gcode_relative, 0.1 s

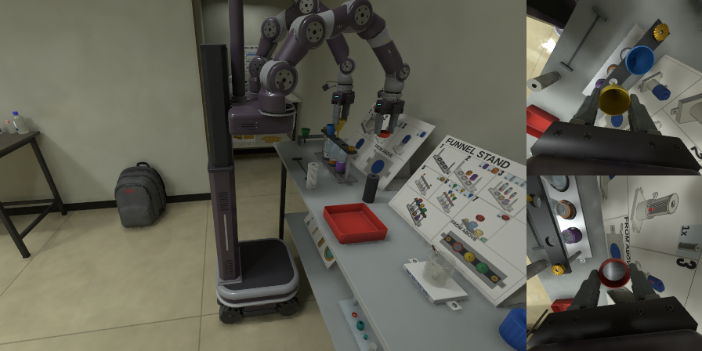R 520 -130 218, 0 0 -100, 100 9 0, 52. L 386 3 230, 0 0 -100, 86 51 0, 50. Base. Camera -114 -1056 533, 13 88 -46, 99 -14 0

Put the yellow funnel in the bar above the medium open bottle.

T1 G91 G1 X0.0 Y0.0 Z0.0 A0.0 B0.0 C0.0 S42.1
T2 G91 G1 X-0.3 Y-0.3 Z-1.8 A0.0 B0.0 C0.0 S41.3
